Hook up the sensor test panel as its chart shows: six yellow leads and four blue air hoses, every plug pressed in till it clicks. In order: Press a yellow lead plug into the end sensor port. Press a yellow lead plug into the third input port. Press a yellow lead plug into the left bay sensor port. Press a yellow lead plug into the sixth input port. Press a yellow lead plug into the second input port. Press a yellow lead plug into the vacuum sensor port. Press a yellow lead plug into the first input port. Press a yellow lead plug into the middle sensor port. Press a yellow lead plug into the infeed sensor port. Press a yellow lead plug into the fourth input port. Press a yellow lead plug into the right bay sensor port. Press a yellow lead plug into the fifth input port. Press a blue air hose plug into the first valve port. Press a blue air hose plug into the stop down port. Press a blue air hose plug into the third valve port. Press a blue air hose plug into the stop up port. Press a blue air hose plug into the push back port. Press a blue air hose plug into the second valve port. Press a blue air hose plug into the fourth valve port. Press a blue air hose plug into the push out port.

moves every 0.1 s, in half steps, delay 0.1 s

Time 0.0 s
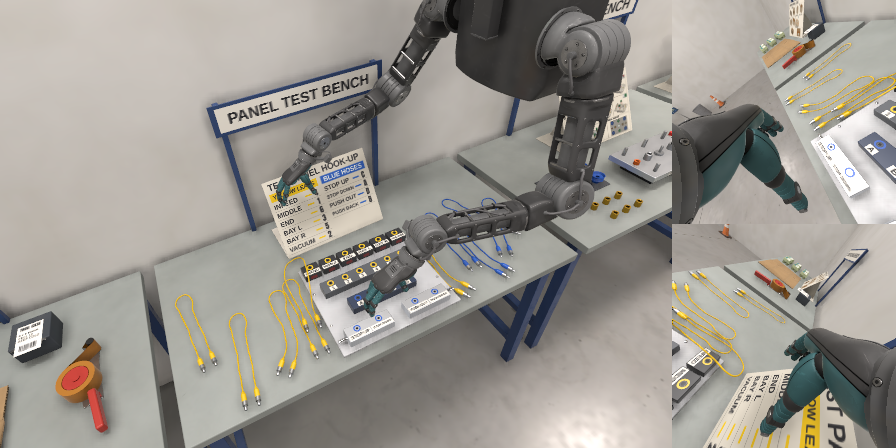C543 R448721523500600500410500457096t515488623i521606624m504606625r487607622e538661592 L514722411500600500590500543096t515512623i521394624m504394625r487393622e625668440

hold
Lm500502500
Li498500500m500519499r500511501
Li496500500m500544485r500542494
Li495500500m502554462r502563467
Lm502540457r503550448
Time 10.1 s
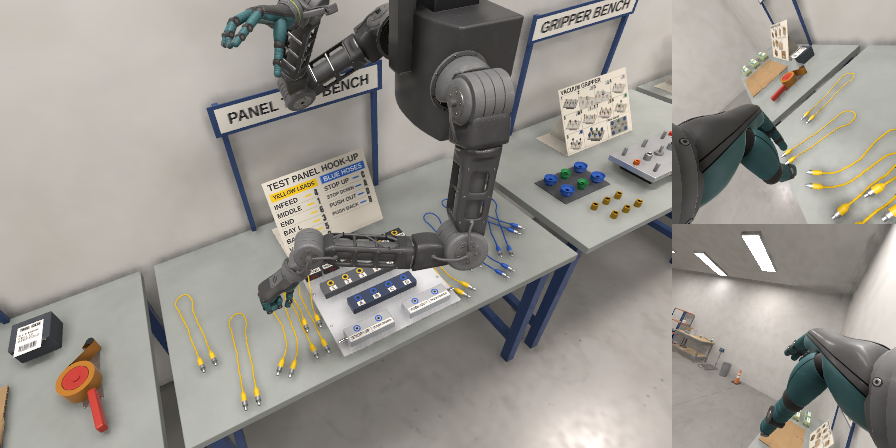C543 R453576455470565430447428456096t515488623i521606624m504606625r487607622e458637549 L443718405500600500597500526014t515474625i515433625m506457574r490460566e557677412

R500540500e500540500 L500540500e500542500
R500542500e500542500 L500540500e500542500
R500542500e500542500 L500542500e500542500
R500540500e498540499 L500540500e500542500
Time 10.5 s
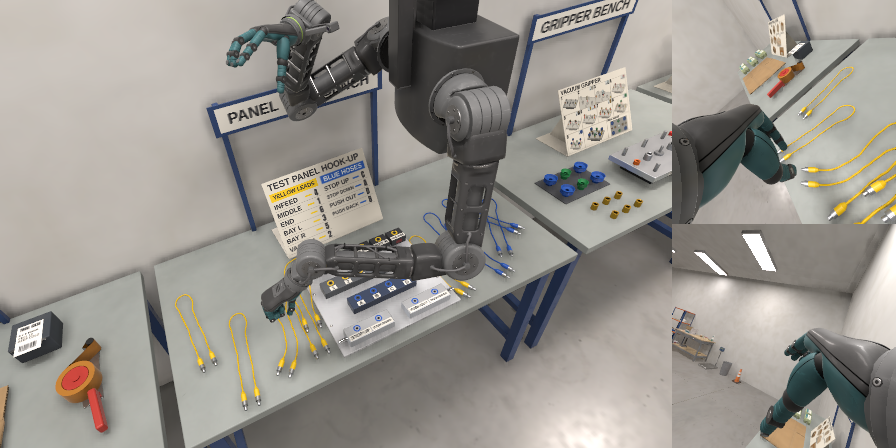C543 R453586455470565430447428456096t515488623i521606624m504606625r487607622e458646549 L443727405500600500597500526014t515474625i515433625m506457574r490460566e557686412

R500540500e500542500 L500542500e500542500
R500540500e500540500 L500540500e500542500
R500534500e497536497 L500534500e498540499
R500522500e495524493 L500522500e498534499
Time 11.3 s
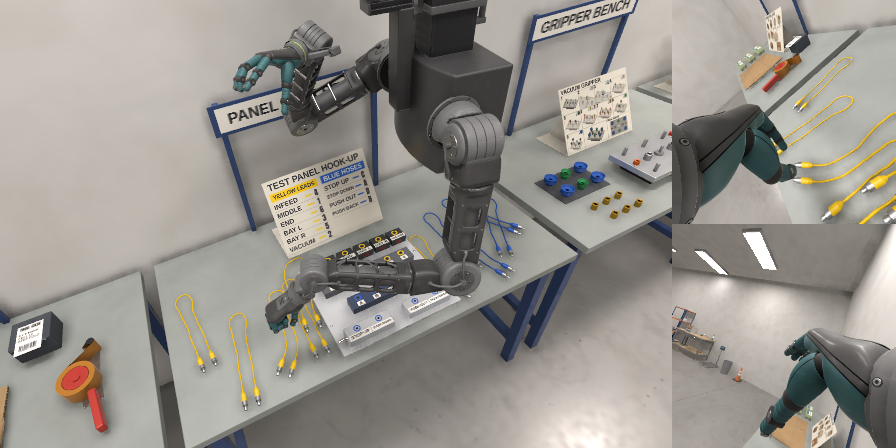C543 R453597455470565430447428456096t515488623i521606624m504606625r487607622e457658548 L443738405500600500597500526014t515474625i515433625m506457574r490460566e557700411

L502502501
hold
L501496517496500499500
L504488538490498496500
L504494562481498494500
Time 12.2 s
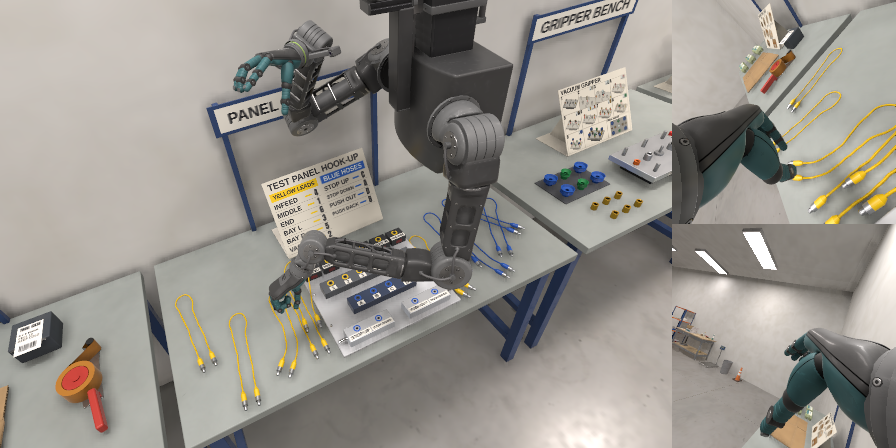C543 R453597455470565430447428456096t515488623i521606624m504606625r487607622e457658548 L445739421506598481596500528014t515474625i515433625m506457574r490460566e554701418

L504560554465496488500e446492501
L502564552468496488500e440492514
L502566549467496490500e443494538
L501568551467498490500
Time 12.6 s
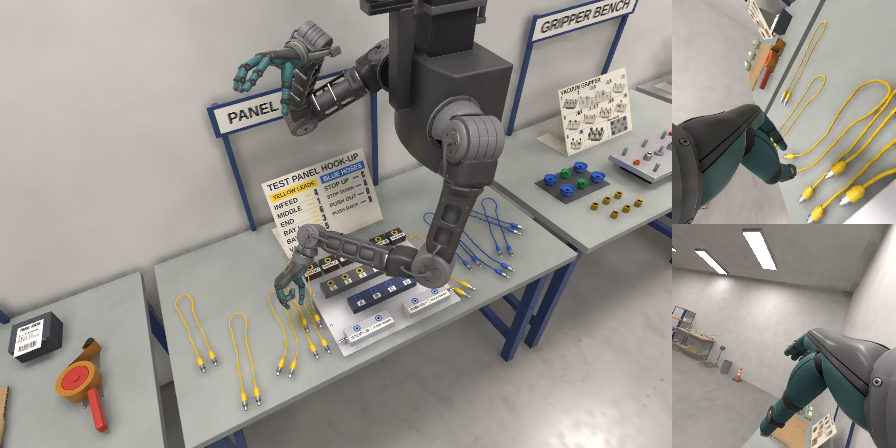C543 R453597455470565430447428456096t515488623i521606624m504606625r487607622e457658548 L446752432515589456595500531014t515474625i515433625m506457574r490460566e543699419

L501570554471498488500
L502564547478498492500
L501556538488500495500e462486552
L502540523496500499500e471486528
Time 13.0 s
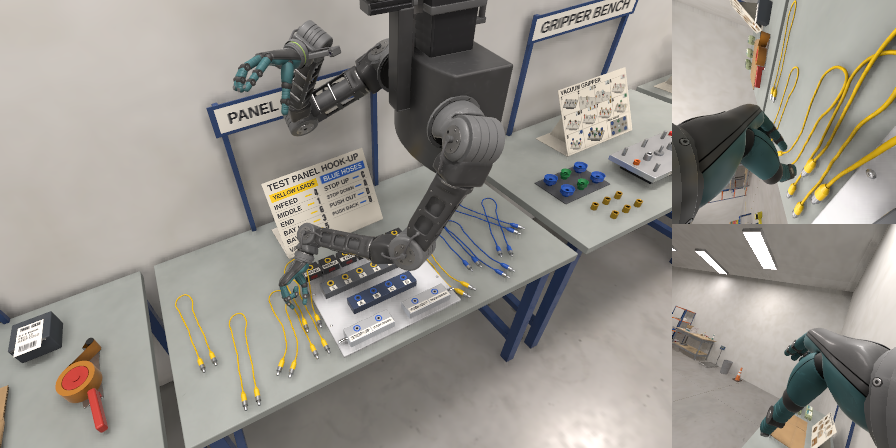C543 R453597455470565430447428456096t515488623i521606624m504606625r487607622e457658548 L446767443522575438594500533014t515474625i515433625m506457574r490460566e530697436

L501520508e482492505
L502508501
L501504498
hold
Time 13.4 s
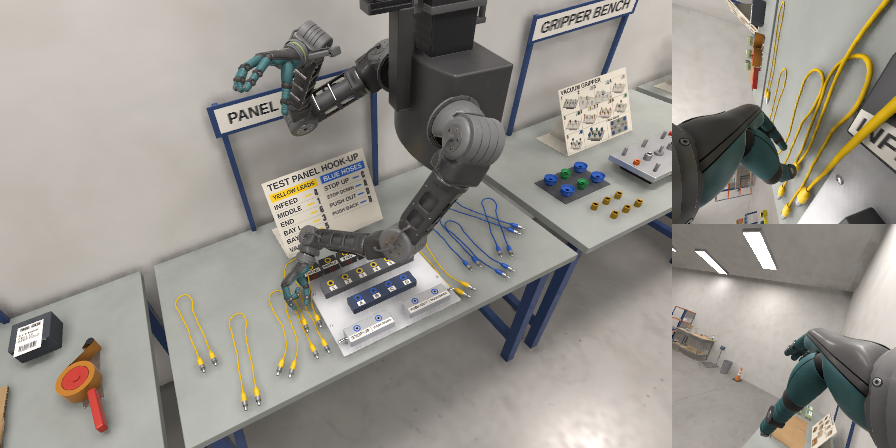C543 R453597455470565430447428456096t515488623i521606624m504606625r487607622e457658548 L446771445522574437594500534014t515474625i515433625m506457574r490460566e528696437

hold
L499516502t500497500i500502500e486494504
L497530503t500491500i501509500e474488509
L497530503t500490498i501509498m500500499r500500499e477488512
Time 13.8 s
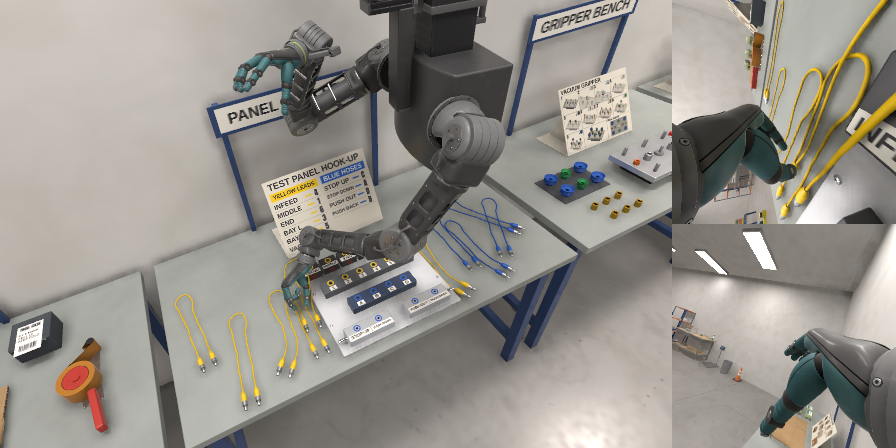C543 R453597455470565430447428456096t515488623i521606624m504606625r487607622e457658548 L446772445522574437594500534013t515474625i515433625m506457574r490460566e527695437

L500522500t500496500i500503500m500500501r500500501e482492508
L501518498t500497500i500503500m500500501e488494505
L500512500i500501501r500500501e489494504
L500508500i500503500e492496501
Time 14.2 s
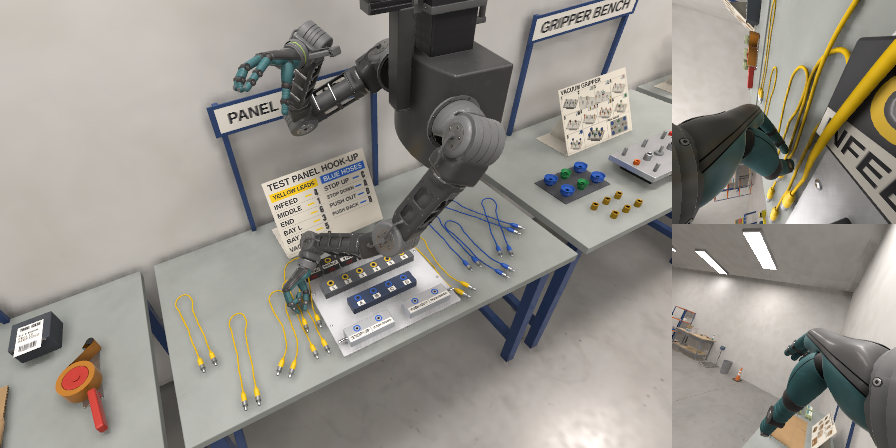C543 R453597455470565430447428456096t515488623i521606624m504606625r487607622e457658548 L446778445522574437594500533001t515465624i516441625m506457574r490460567e522692439

L502508501t501486495i502513495m500500498r500500498e494496500
Lt500499500i500500501m500499500r500500499e496498502
Lt501492497i502509497m500500498r500500498
Lt501486495i503516493m500500497r500500497
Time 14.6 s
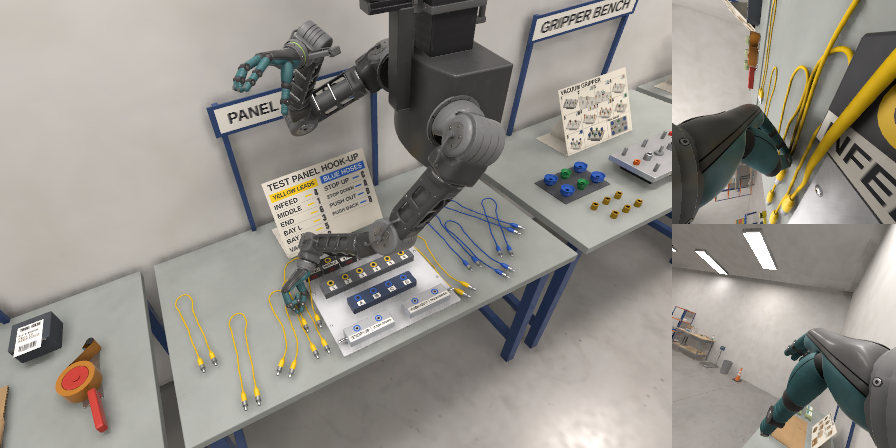C543 R453597455470565430447428456096t515488623i521606624m504606625r487607622e457658548 L445778444522574437594501534000t516458622i516445624m506457573r490460565e521692439

Lt501486495i503516493
L507508504t501492497i502512495m500500497r500500497
Lt501495498i502510496m500500497r500500497
L507510504t500497499i501508497m500500497
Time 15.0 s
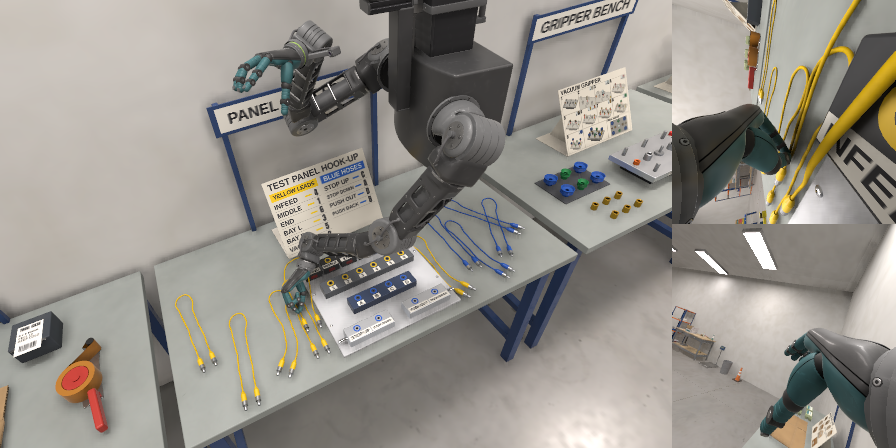C543 R453597455470565430447428456096t515488623i521606624m504606625r487607622e457658548 L445778444522574437594501534000t516455622i516446624m506456570r490460562e521692439

Lt499508503i499497501m500501504r500500505
Lt499509503m500500506
L502500501500500500500t500509503i500496502
Li499496502
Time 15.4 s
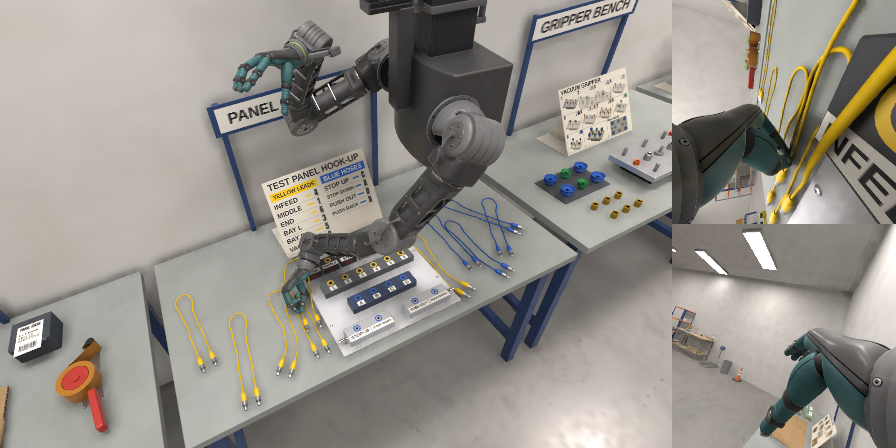C543 R453597455470565430447428456096t515488623i521606624m504606625r487607622e457658548 L445778444522574437594501534000t514461624i516446625m506457572r490460565e521692439

Lt501504501
hold
Lt501501500
L503504500
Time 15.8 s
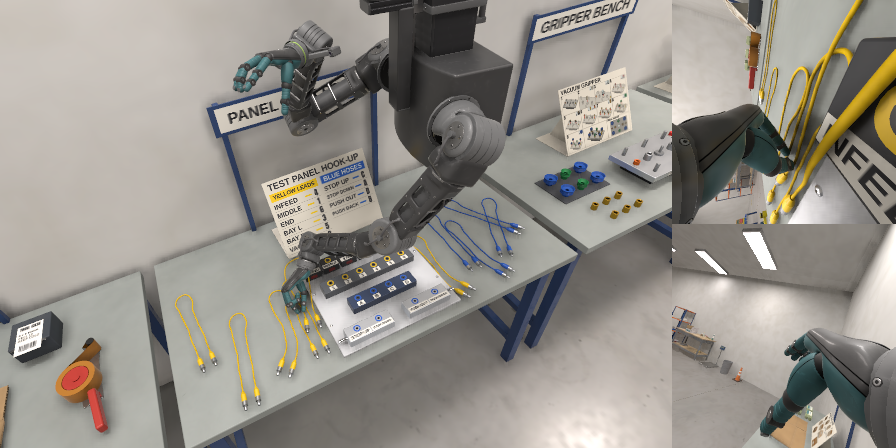C543 R453597455470565430447428456096t515488623i521606624m504606625r487607622e457658548 L445778445522574436594501533000t514466625i516444626m506456574r490460566e521692439

L504508501501500498500i500497500
L509514502503500497500t502499500
L510514501t502499499
Lt502499499i500497500
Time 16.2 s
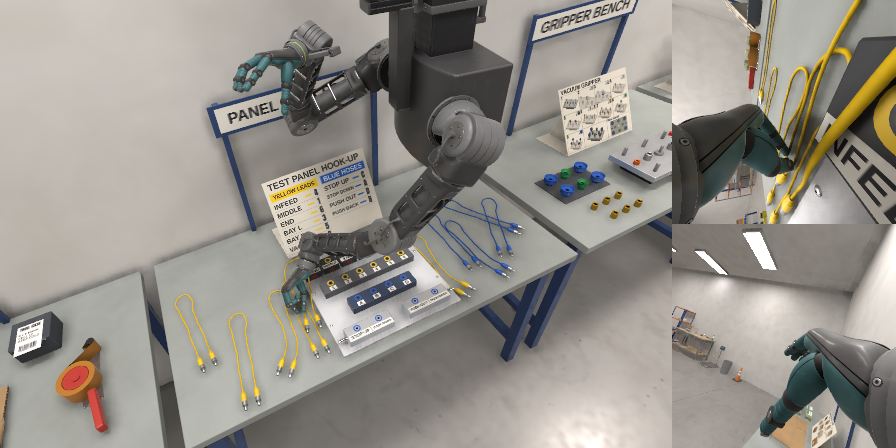C543 R453597455470565430447428456096t515488623i521606624m504606625r487607622e457658548 L445778445522574437594501533000t514465625i516443626m506456574r490460566e521692439

Lt502499499
Lt502499500
L509512502t502504500i499493500
L510504501502500494500t502505500i499492501e495498490
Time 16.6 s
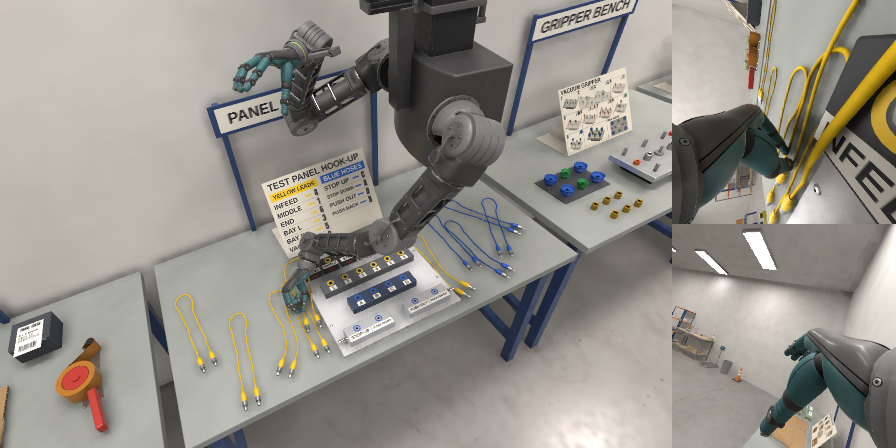C543 R453597455470565430447428456096t515488623i521606624m504606625r487607622e457658548 L445778445522574437594501533000t514464624i516442625m506456574r490460566e521692439

L510494501505500491500t502506500i499492501e496498478
L513492498505500488500e498500475
L515494498504500490500i500499500e501502477
L513502501502500491500t499499500i500503500e499500486
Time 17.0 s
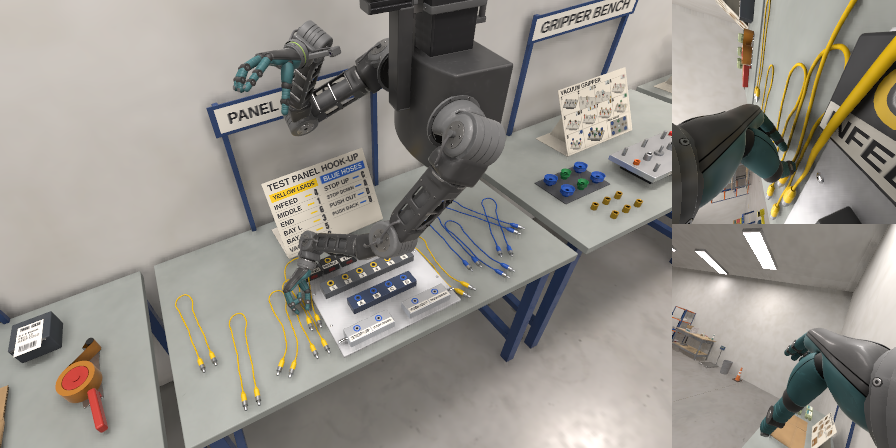C543 R453597455470565430447428456096t515488623i521606624m504606625r487607622e457658548 L448777445526574438594494533010t516470624i515434626m506456574r490460566e521692435

L507508498e494496495
L501508496i500503500e491494498
L498504496e491494498
L492502493501500498500e491494498
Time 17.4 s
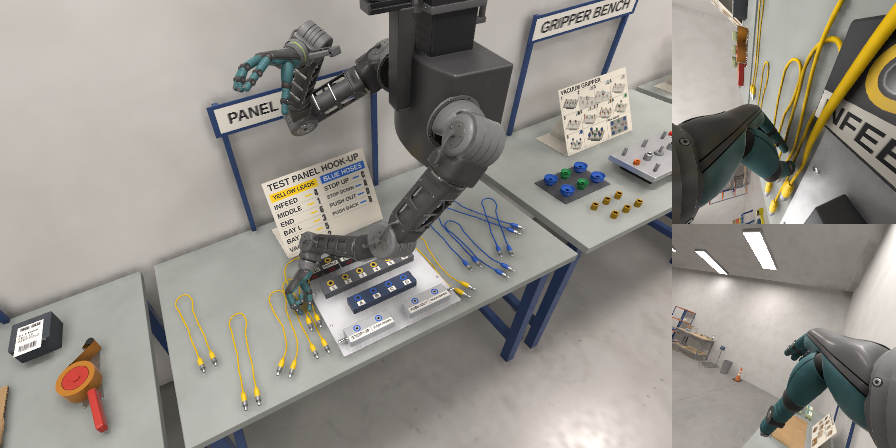C543 R453597455470565430447428456096t515488623i521606624m504606625r487607622e457658548 L449778444528574439594492533007t515469624i515438626m506456574r490460566e520691433

L488502487
L483502483
L485502481i500497500
L491502486
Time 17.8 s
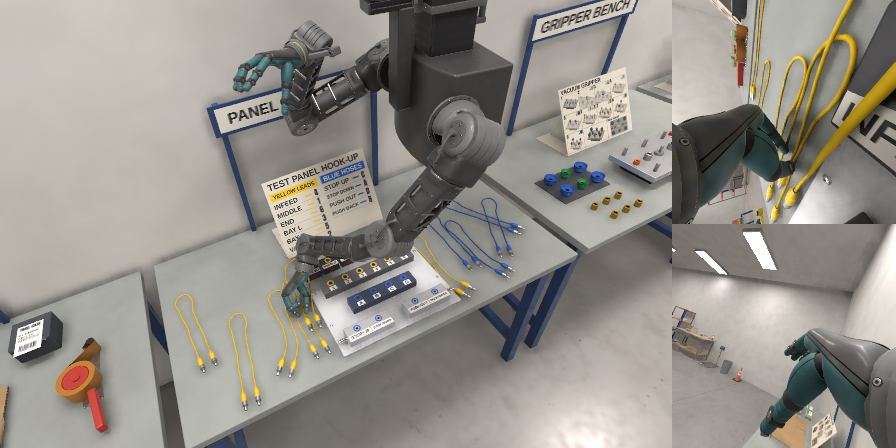C543 R453597455470565430447428456096t515488623i521606624m504606625r487607622e457658548 L446778442529574439594491533005t515469624i516440625m506456574r490460566e518690433

hold
Lt500499500i500499500
Lt500494499i500504499m500500498r500500499
Lt500489497i501509497m500500497r500500497
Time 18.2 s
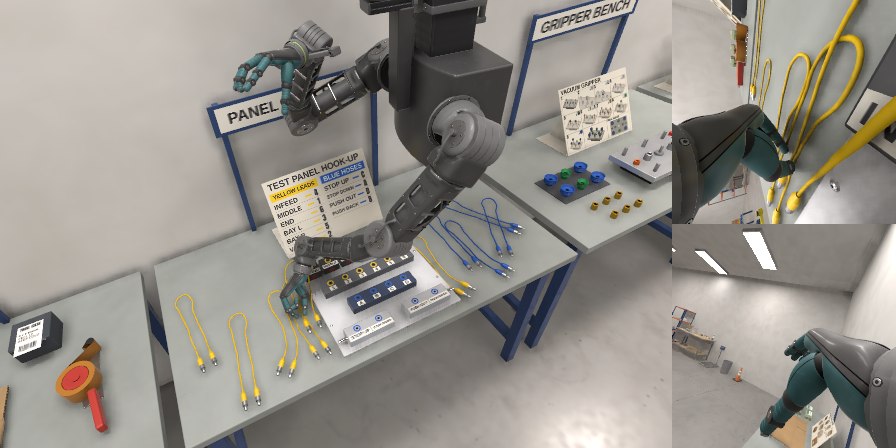C543 R453597455470565430447428456096t515488623i521606624m504606625r487607622e457658548 L445778440529574439594491533005t515468624i516440624m506456574r490460566e517690433

Lt501489497i502510497m500500497
Lt500505501i499494502m500500502r500500501
Lt500508502i499491503m500500502
Lt500509502i498490503
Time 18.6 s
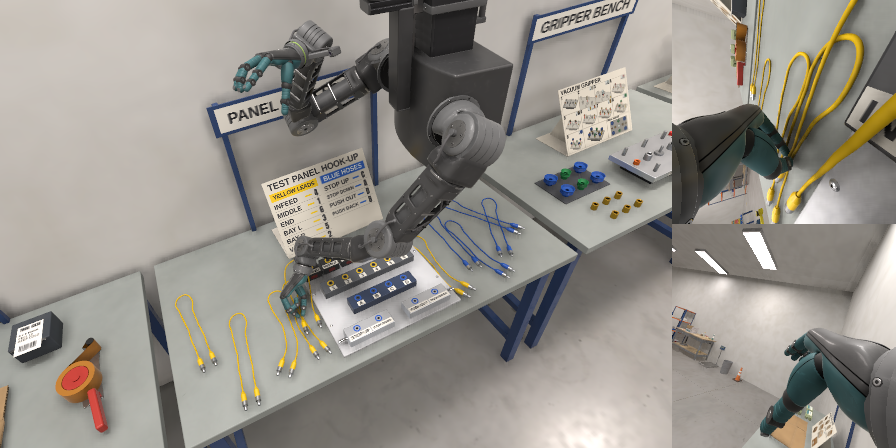C543 R453597455470565430447428456096t515488623i521606624m504606625r487607622e457658548 L445778440529574439594491533000t515464623i516444624m506456573r490460565e517690433

Lt500504501i499492502m500500501r500500501
Lt500501500
L500502500t500499500i499494501
Li499494501
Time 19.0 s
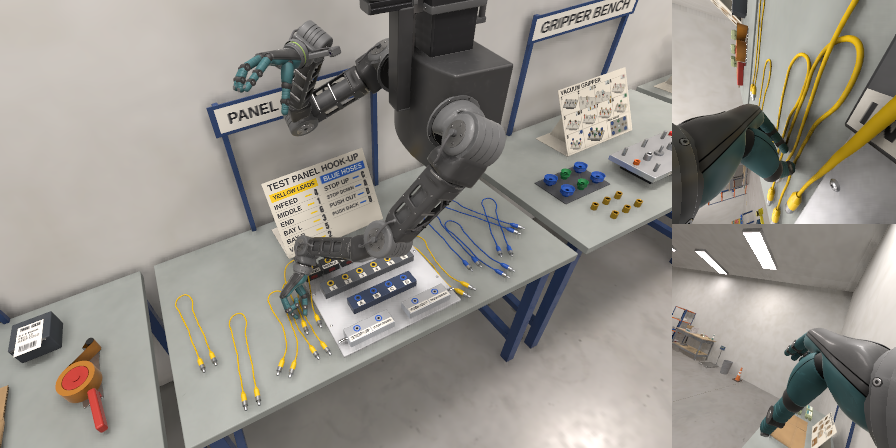C543 R453597455470565430447428456096t515488623i521606624m504606625r487607622e457658548 L445778440529574439594491533007t515470624i515438625m506456575r490460566e517690433

Lt500499500
hold
Li499496501
hold
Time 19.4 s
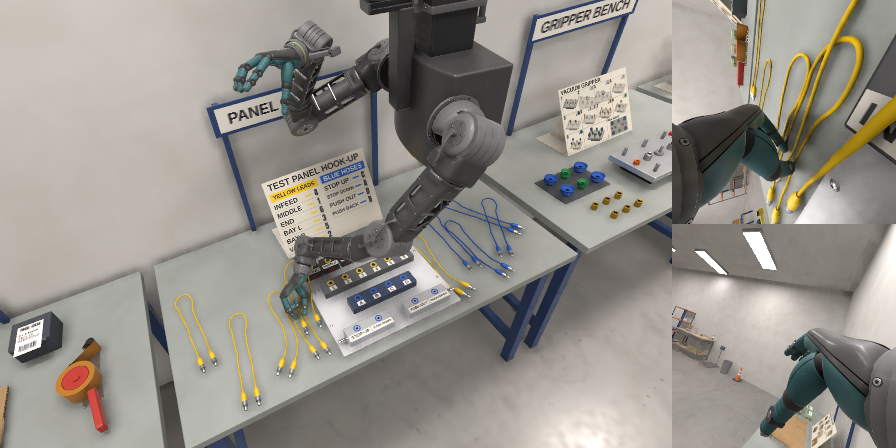C543 R453597455470565430447428456096t515488623i521606624m504606625r487607622e457658548 L445778440529574439594491533007t515469624i515437626m506456575r490460566e517690433

hold
hold
L499502502498500506500t500495500i501505500
L499502502497500513500i501506500e499498502
L499504502496500517500t500497500i501504499
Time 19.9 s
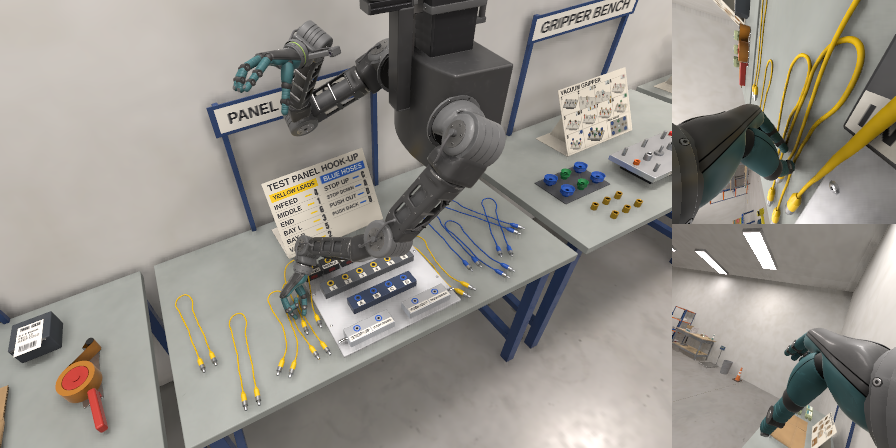C543 R453597455470565430447428456096t515488623i521606624m504606625r487607622e457658548 L445778440527574438594494534004t515467625i515438626m506456575r490460566e517690433

L497504500494500519500t502487496i503515495m500500498r500500499e493496502
L497502500495500512500t503476491i504523490m500500497r500500497
Lt504477490i504522490m500500497
L500502500t503485495i502513495m500500497r500500497
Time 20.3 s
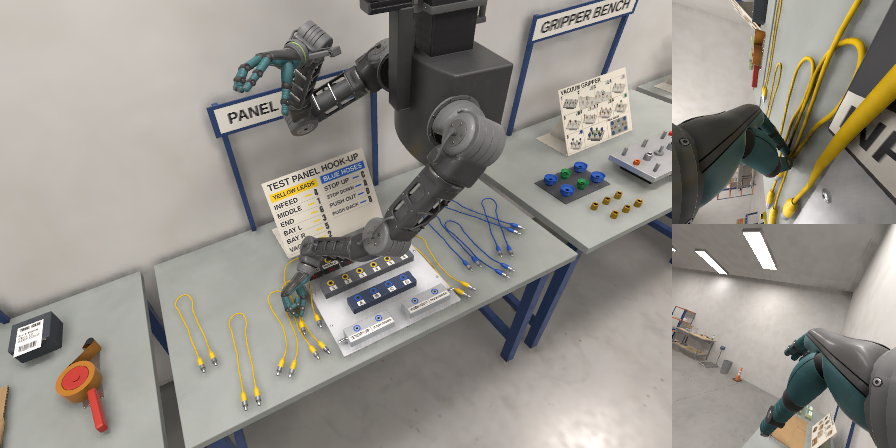C543 R453597455470565430447428456096t515488623i521606624m504606625r487607622e457658548 L444778440519574436594505534000t514462624i517447624m506456572r490460564e516689433

Lt502488496i501510496m500500497r500500497
Lt502491497i501508497m500500497
Lr500500498
L501502498501500498500t502496498i501503499m500501500r500499500
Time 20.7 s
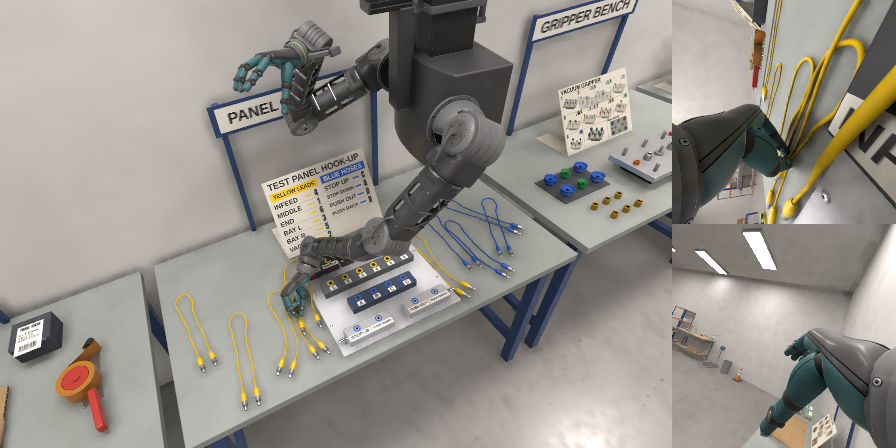C543 R453597455470565430447428456096t515488623i521606624m504606625r487607622e457658548 L444778441519574436594505534000t514462624i517447624m507456568r490460561e516689434

L504502493501500496500t501504500i499494501m500501503r500500503
L507502480t501510501i498488501m500501504r500500506
L513502466500500497500t501511501i498487501
L517502462501500498500t501511501m500500502
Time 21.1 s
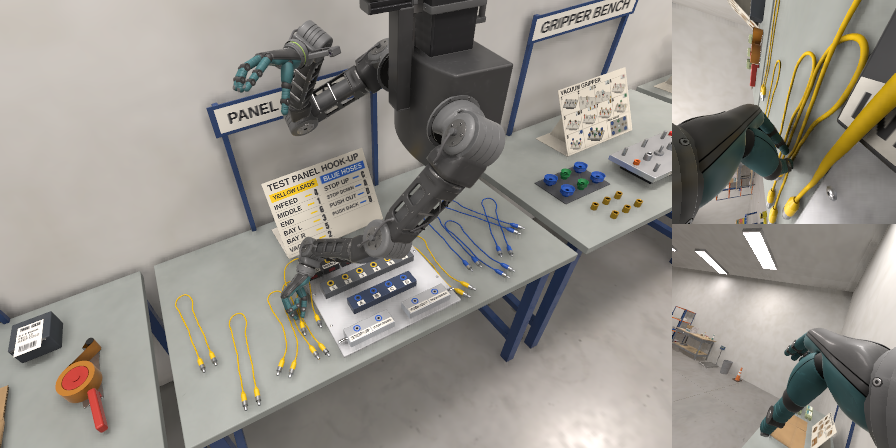C543 R453597455470565430447428456096t515488623i521606624m504606625r487607622e457658548 L445778438520574436594503534003t514466624i515439625m507457572r490460565e517689432

L516504466501500498500t502508501i500497500m500499502
L513504476t502506501
L509502487t502505501
L506502490
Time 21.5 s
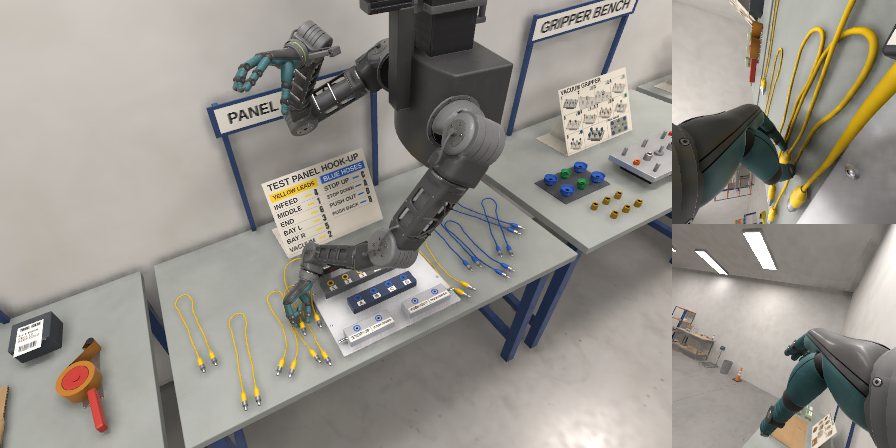C543 R453597455470565430447428456096t515488623i521606624m504606625r487607622e457658548 L447778432521575437594502534014t514473624i515434625m507456574r490460566e520690423

hold
hold
hold
L503500497505500486500t501497499i500503499r500500499
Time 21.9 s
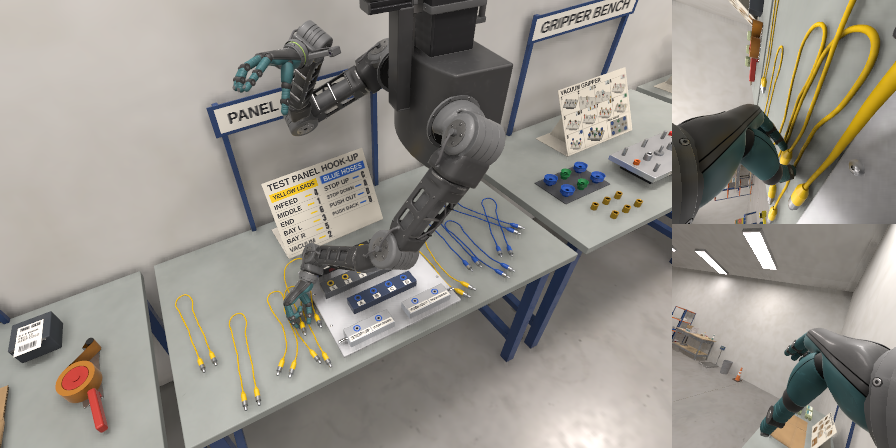C543 R453597455470565430447428456096t515488623i521606624m504606625r487607622e457658548 L448778432521575437594502534014t514474624i515434625m507456574r490460566e520690423

L503496497510500474500t501492498i501507498m500500498r500500497
L501496496507500480500t501488497i501511497m500500497
Lt501489497i501510497m500500497r500500497
Lt500504501i499496501m499500502r500500502
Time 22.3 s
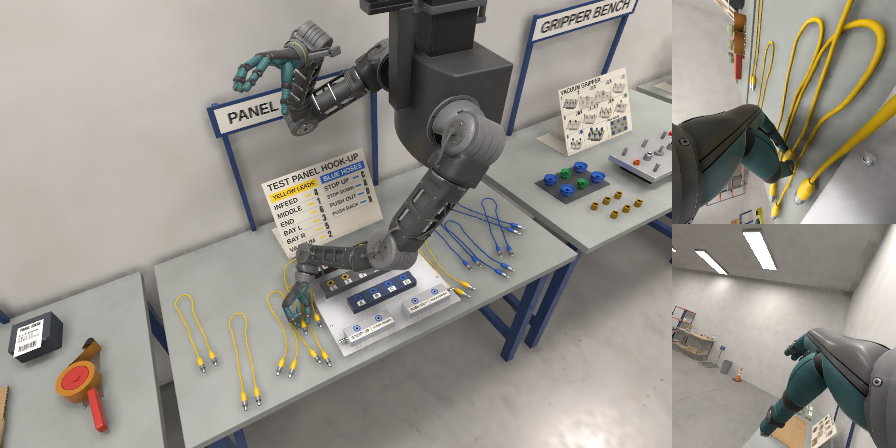C543 R453597455470565430447428456096t515488623i521606624m504606625r487607622e457658548 L448778431531574440594488533003t515466622i516441623m507456572r490459563e519689422

Lt500504501i499496501m500500501r500500501
Lt500501501i500499501m500500499r500499500
L497502497499504504500t501487497i502513497m500500497r500500497
L494502495498506506500t503474491i505525490m500500497r500500497
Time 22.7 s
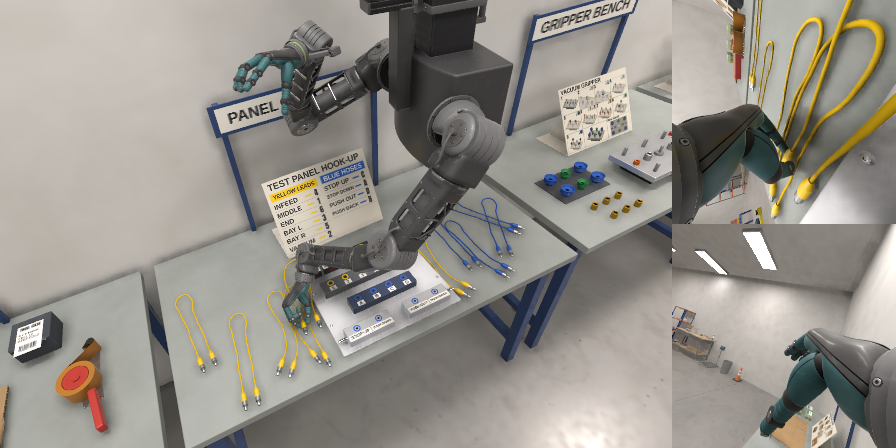C543 R453597455470565430447428456096t515488623i521606624m504606625r487607622e457658548 L448778431530574440594489533006t515468623i516439624m507456572r490459564e518689422

L502500501501498498500t500498500i500501500m500500503r500501503
Lt502486496i502511496m500500501r500500502
Lt504475489i504522489m500500498r500499498
Lt505472487i505525487m500500497r500500497
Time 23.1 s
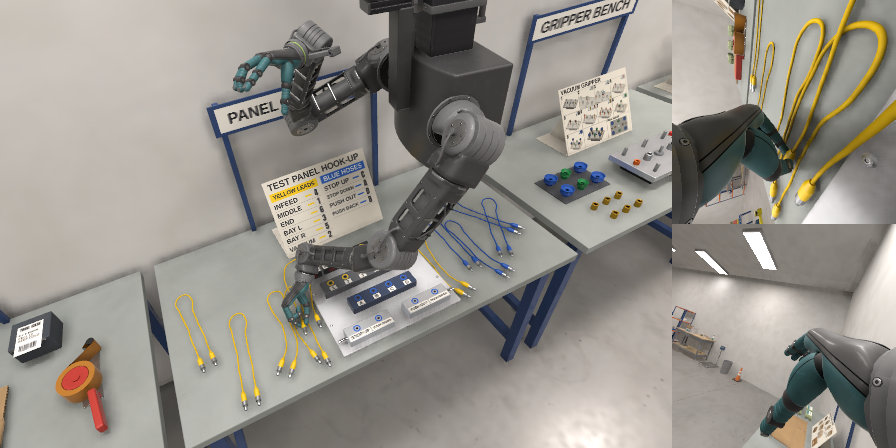C543 R453597455470565430447428456096t515488623i521606624m504606625r487607622e457658548 L448778431530574440594489533000t514464623i516442624m507456572r490460564e519689422

Lt505472487i505527486m500500497r500500497
Lt506480492i503521490m500500497r500500497
Lt506487496i502512496m500500497
L507506501500502500500t506490497i502509497
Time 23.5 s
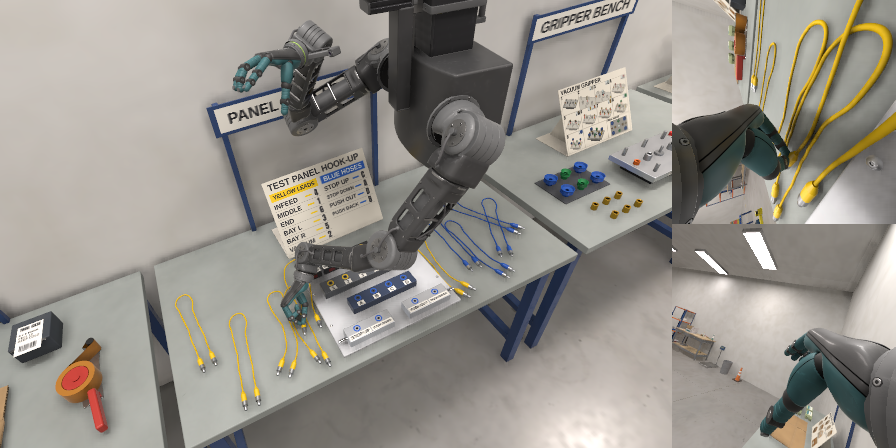C543 R453597455470565430447428456096t515488623i521606624m504606625r487607622e457658548 L447777431530574440594489533000t511458621i517448622m507456567r490459559e518689422

L506502500499506502500t505498500i500501500m500500502r500500502
L507500498497508503500t504510502i498490502m500500505r500501506
L505496497499508504500t503516503i497484503
L504494495499506504500t502517503i498484503r500500505
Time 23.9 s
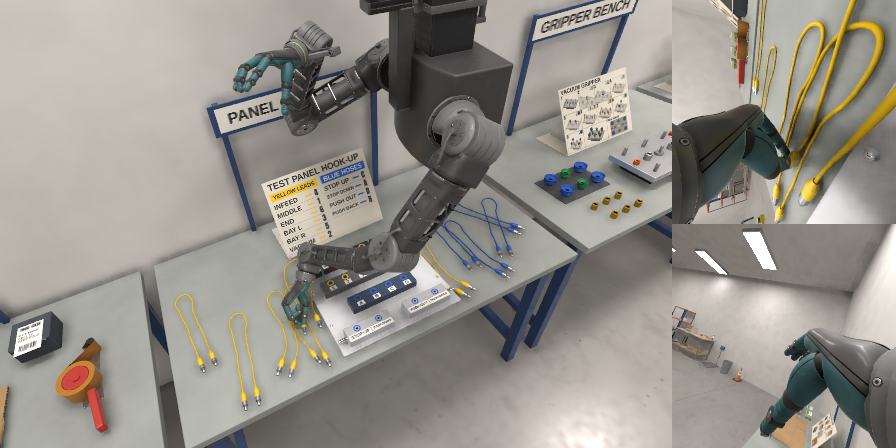C543 R453597455470565430447428456096t515488623i521606624m504606625r487607622e457658548 L448776431525574438595491529003t514466623i516440624m507456571r490460564e520689419

Li499492501m499500502
Lt500503500i500498500m499500502
Lm500500502
Lt500499500m500500502
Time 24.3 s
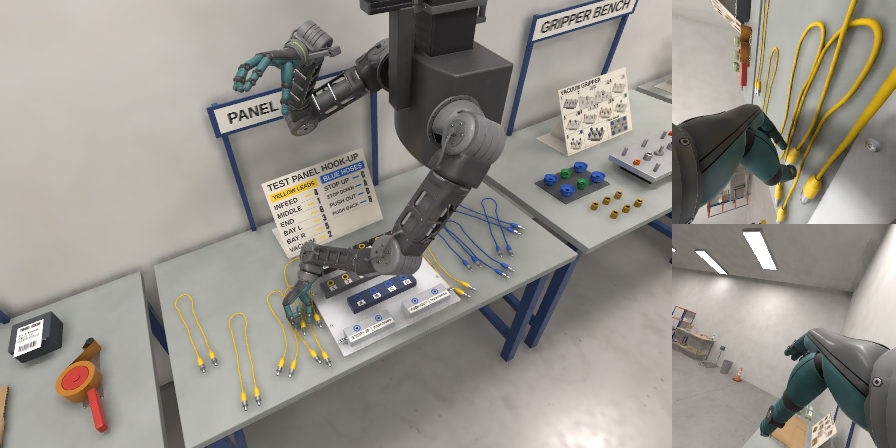C543 R453597455470565430447428456096t515488623i521606624m504606625r487607622e457658548 L448776431524574437596492527016t515475624i515432626m506456573r490459566e520690418

L500500500500502500500t500497500i500502500
L500500500500506500500t501487497i501513497m500500499r500500498
L501504498500510500500t500497500i500504500m500500501r500501500
L501508498500508500500t501488497i502512497m500500499r500500499
L501512498500506500500t500503501i500497501m500500501r500500501
